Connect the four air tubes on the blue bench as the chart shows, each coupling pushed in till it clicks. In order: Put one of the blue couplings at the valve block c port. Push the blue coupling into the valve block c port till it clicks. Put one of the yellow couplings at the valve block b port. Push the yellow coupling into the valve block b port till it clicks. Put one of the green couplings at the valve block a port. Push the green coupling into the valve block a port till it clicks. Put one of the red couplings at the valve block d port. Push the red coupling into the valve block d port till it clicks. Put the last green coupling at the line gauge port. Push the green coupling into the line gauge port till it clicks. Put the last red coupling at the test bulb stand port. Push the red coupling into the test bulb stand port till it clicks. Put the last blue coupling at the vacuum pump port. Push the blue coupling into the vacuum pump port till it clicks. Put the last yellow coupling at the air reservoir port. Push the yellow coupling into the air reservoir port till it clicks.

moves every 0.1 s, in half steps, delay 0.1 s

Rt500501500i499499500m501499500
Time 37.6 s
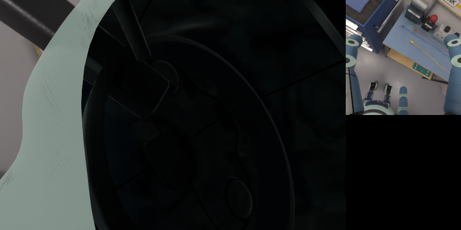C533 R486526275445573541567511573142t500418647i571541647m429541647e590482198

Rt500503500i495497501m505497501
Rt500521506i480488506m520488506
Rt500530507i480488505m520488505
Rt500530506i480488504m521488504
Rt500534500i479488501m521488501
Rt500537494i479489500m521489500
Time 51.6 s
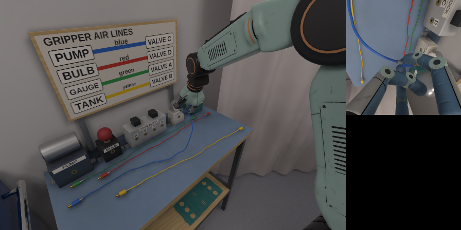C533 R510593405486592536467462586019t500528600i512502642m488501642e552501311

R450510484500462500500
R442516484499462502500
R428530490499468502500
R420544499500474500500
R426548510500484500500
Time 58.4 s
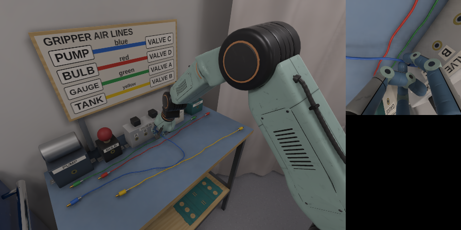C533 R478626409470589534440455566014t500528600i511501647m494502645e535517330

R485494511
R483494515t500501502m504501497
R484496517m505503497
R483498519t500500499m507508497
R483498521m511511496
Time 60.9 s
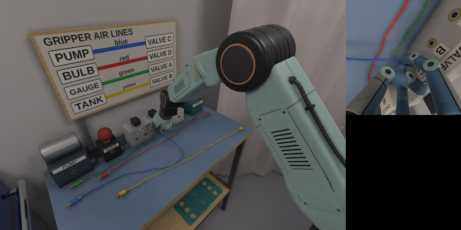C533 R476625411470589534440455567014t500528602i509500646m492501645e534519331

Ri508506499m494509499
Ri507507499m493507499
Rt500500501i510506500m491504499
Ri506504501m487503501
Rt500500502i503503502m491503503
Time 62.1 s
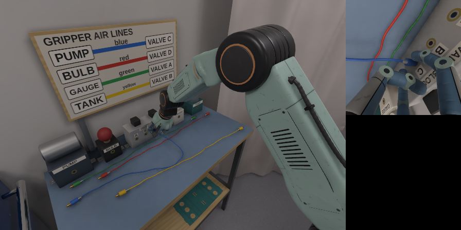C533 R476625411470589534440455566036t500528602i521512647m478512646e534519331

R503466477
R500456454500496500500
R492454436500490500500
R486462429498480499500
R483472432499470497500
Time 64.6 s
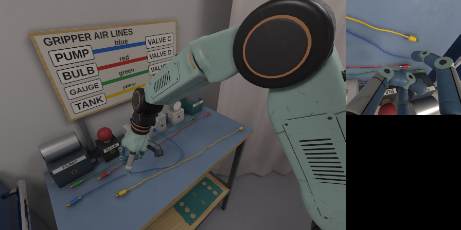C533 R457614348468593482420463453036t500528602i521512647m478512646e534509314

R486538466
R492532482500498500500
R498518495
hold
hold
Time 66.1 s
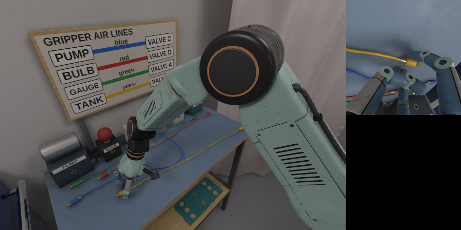C533 R453634342470593480423464448036t500528602i521512647m478512646e524517318

hold
hold
hold
Ri492495500m509496500
Ri484491493m516491493
Ri483490491m518490491
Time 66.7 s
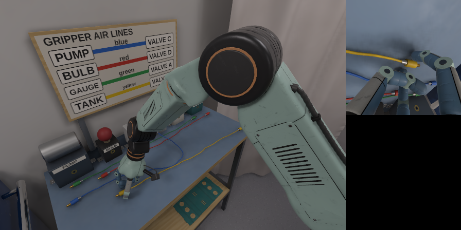C533 R453635342470593480423464448034t500528602i520512647m479511646e523517318

Ri483490490m517490490
Ri483493489m517493489
Ri481496488m519496488
Ri481498489m519499489
Ri482499490
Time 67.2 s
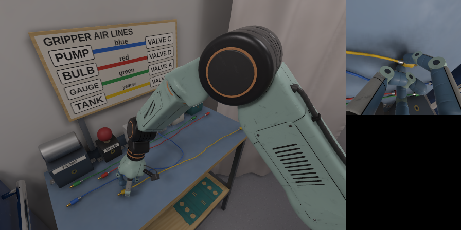C533 R453635342470593480423464448019t500528602i512501642m488501642e523517318

Rt500500498
hold
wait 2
R498484504
R495464507
R494438515500504500500
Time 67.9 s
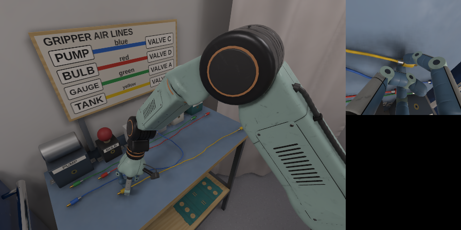C533 R452632342470593480423464448019t500528600i512501642m488501642e524517318

R496422520498510499500
R497416527498522499500
R501424529500532500500
R504438526500536500500
R507450525501538498500
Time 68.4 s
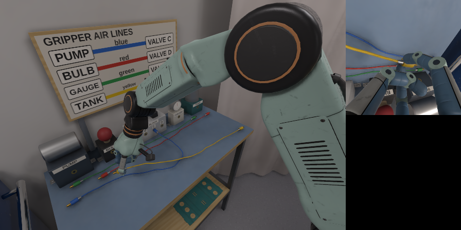C533 R452613349466593485415463463019t500528600i512501642m488502642e531510314

R509456525501540498500
R510460528500538500500
R514464530500538500500
R515464532500538500500
R517468533500538500500
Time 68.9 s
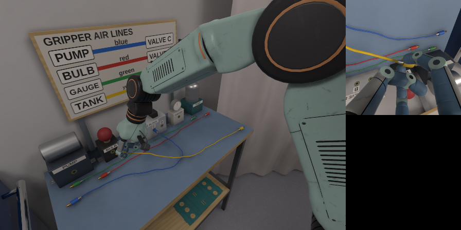C533 R455601356464593498407464496019t500528600i512501642m488502642e538505310

R518472536501538498500
R521476539501538498500
R522480540500538500500
R524486540500538500500
R524490540501538498500
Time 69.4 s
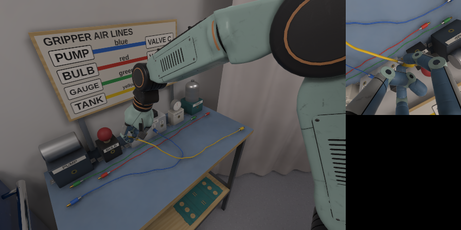C533 R460594367465593511412464529019t500528600i512501642m488502642e542503308

R524494542501538498500
R523498544500538500500
R526506548500538500500
R527512555501538498500
R527526565503534499500
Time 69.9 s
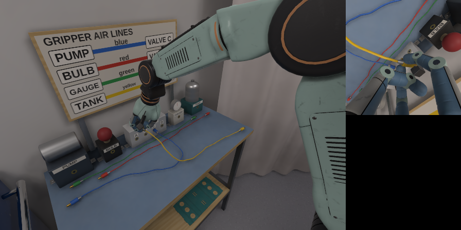C533 R467594379471593522427464559019t500528600i512501642m488502642e543503309

R526540574503526499500
R515550567500514500500
R504552554500506500500
R494542536
R491532522
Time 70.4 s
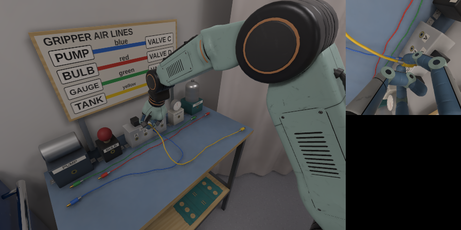C533 R472606396476594526438465570019t500528600i512502642m488502642e538509319

R494516510
hold
hold
hold
hold
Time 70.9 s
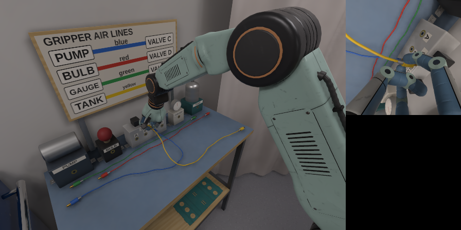C533 R470609398476593527438464570019t500528600i512502642m488502642e535512322

hold
R501526498
R501552498502502501500
R499566497
R498564499503502503500
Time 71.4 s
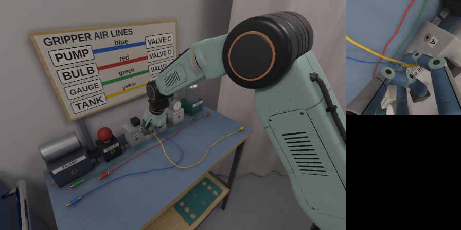C533 R470616398476593527438463570019t500528600i512502642m488502642e534513323

R494550504
R489530511
R488514514
R488504512
R489500511
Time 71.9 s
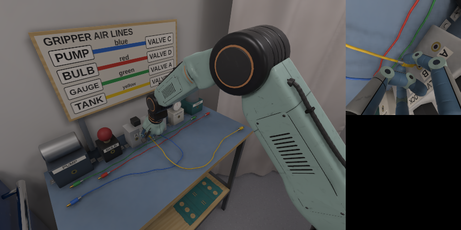C533 R468626400475593528439462570019t500528600i512502642m488502642e530518327

R489498511
R490500513
R490500513
R488500514
R488500514
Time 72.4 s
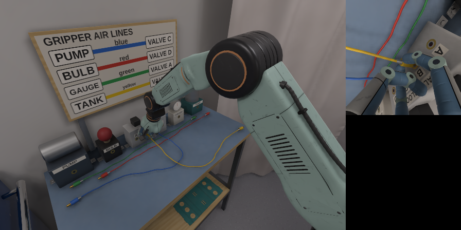C533 R466625403475593528439462570019t500528600i512499641m488500641e529521329

hold
hold
R500502500
R504502495
hold
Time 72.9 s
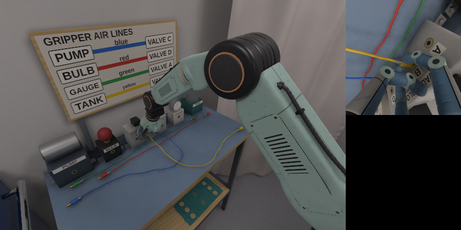C533 R465625404475593528439462570019t500528600i512499641m488499641e528522330

R501500498
hold
hold
Ri501503498m500503498
Ri508505499m492505499
hold
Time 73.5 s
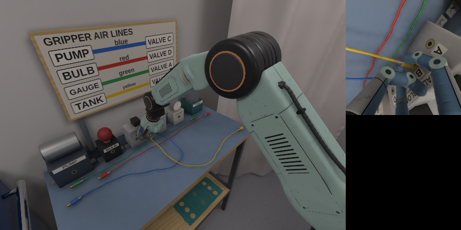C533 R465625403475592528439462570020t500528600i513501641m487501641e528521330

Rt500500501i508505498m492505498
Ri506506503m494506503
Rt500500502i501504505m499504505
Ri496502503m504501503
Ri496501503m504500503
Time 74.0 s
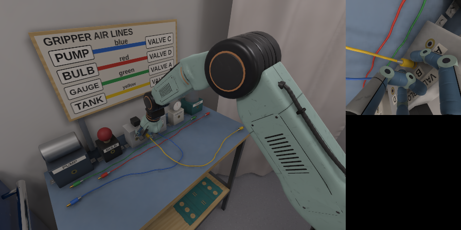C533 R465625403475592528439462570034t500528602i522509644m479510643e528521330

Ri498501503m502501503
hold
hold
Ri499500500
R501500498
R505502493504498502500
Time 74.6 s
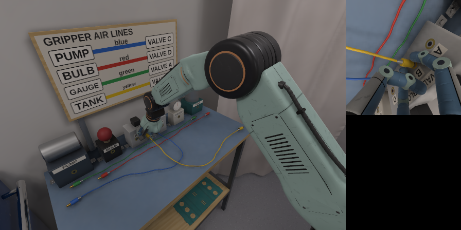C533 R465625403475592528439462570032t500528602i519510647m481510647e528521330

R512502488507498505500
R515502485508498508500
R515502485508498508500
R508502490
hold
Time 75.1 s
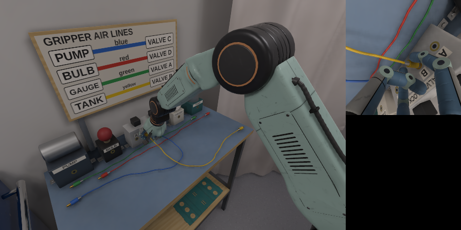C533 R468626400470589533440455566031t500528602i518510647m482510647e531517327

hold
hold
Ri492495500m508495500
Ri489494498m511494498
Ri488493497m512493497
Ri489494496m511494496
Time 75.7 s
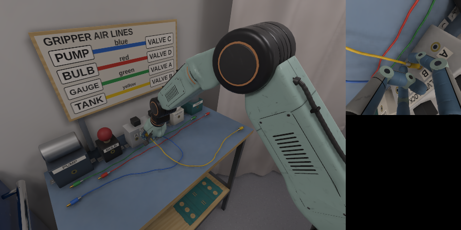C533 R468626400470589533440455566023t500528602i513507647m487507647e531517326

Ri489494495m512494495
Ri486493494m514493494
Rm513495494
Ri487496494
hold
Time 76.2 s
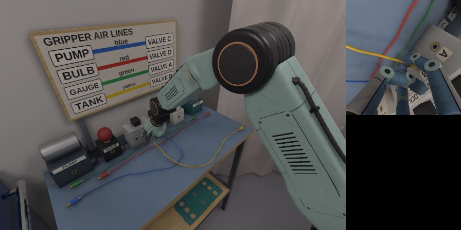C533 R468626400470589533440455566015t500528602i509502646m491502646e531517326

hold
hold
hold
R498496506
R491492511
R487492516
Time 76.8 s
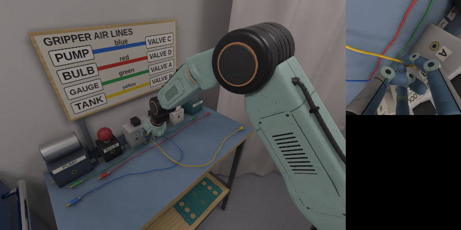C533 R468625401470589533440455566015t500528602i509500646m491500646e531517327

R487496516
R484500517
R483500519
R481498520
R481498520i488508497m512507497
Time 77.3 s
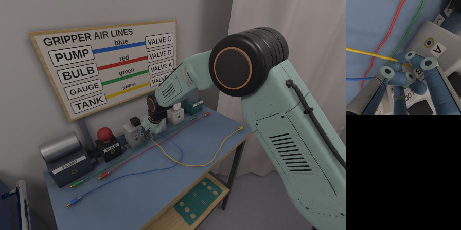C533 R465625404470590532440456567019t500528602i508491643m491491643e530519328

R481498520t500500498i488509497
R484498517m513508497
R486498518
R488498519
R486500518
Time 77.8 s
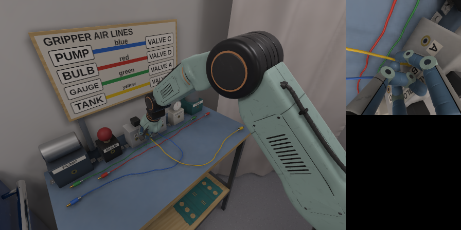C533 R464625405471590532440456567024t500528600i509487641m492487641e529521330

R485502515
hold
R486502512
R494500504
R504500495
R511502489
